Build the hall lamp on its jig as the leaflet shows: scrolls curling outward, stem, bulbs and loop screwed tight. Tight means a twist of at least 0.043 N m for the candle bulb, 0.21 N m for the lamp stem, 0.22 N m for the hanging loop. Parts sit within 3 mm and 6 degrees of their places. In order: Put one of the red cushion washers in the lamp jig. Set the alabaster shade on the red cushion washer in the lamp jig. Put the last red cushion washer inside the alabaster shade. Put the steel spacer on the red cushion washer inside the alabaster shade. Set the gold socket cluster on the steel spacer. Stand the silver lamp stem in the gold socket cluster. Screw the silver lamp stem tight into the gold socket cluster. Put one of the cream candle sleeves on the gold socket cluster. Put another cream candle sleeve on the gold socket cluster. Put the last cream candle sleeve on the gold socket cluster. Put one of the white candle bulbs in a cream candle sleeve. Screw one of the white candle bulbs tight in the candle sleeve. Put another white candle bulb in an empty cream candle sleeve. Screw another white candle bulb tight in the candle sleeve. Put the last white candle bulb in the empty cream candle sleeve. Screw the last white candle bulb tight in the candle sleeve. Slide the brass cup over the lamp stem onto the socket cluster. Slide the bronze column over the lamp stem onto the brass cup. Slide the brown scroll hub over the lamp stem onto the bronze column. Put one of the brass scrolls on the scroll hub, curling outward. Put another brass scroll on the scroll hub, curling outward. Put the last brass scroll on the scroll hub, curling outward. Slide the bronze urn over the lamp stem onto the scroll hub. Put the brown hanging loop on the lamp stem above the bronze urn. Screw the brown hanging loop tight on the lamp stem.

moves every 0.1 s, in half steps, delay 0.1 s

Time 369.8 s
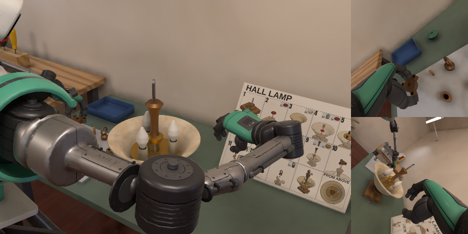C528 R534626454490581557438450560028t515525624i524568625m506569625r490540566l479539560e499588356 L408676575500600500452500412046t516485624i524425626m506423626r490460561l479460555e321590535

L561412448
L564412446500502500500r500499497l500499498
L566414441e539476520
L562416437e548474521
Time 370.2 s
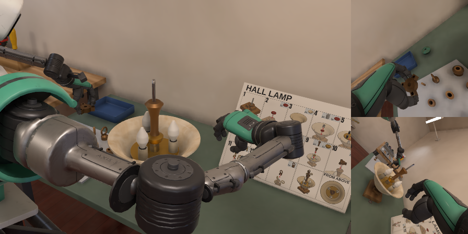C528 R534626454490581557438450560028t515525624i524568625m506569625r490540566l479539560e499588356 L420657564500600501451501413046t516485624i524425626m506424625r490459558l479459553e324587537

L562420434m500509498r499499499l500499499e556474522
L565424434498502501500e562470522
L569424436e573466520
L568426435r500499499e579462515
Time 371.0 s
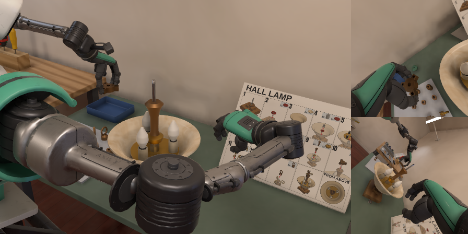C528 R534626453490581557438450560028t515525624i524568625m506569625r490540566l479539560e499588356 L448624536500600500451500413046t516485624i524425626m506424625r490458556l478458551e352573544

L569420436e586452482
L569422436e587452474
L568424435
L567428433499502498500
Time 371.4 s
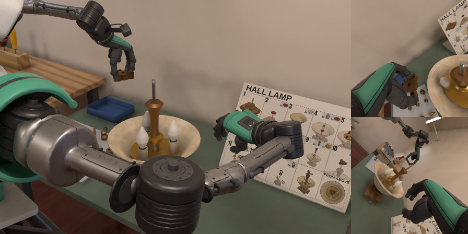C528 R534626454490581557438450560028t515525624i524568625m506569625r490540566l479539560e499589356 L463607522500600500450500413046t516485624i524425626m506424625r490458556l478458551e371564540

L567434430
L566442429500502500500
L564464433e574476448
L557492441502502499500e559486455
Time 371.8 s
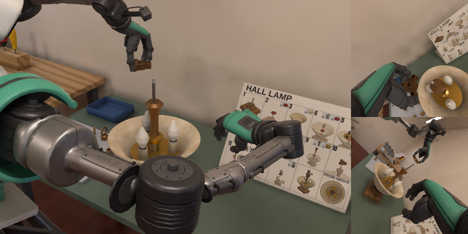C528 R534626454490581557438450560028t515525624i524568625m506569625r490540566l479539560e499589356 L477594507499600500449500414046t516485624i524425626m506424625r490458556l478458551e389556530

L543516458e542498469
L522528480499502498500
L508524494
L500512500
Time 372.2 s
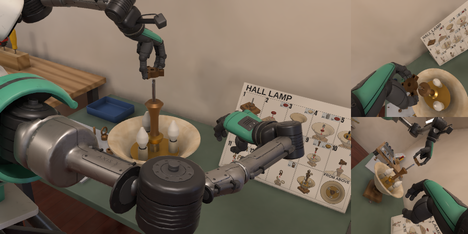C528 R534626453490581557438450560028t515525624i524568625m506569625r490540566l479539560e499589356 L485597499500600500448500415046t516485624i524425626m506424625r490458556l478458551e399555523

hold
hold
hold
L501502502502500499500
L503504503504502499500
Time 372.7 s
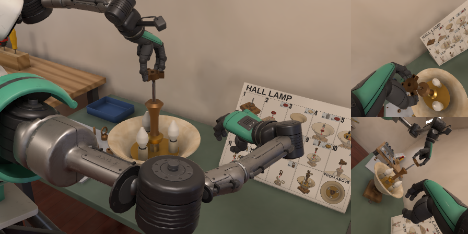C528 R534626453490581557438450560028t515525624i524568625m506569625r490540566l479539560e499589356 L485598499500600500448500415046t516485624i524425626m506424625r490458556l478458551e399556524

L503506500
L502508499
L499510498
L497510500
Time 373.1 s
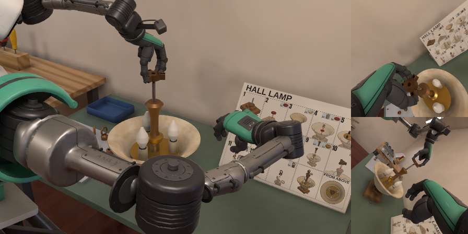C528 R534626453490581557438450560028t515525624i524568625m506569625r490540566l479539560e499589356 L485600499500600502447502415046t516485624i524425626m506424625r490458556l478458551e400557524

hold
L500500500500502500500
hold
hold
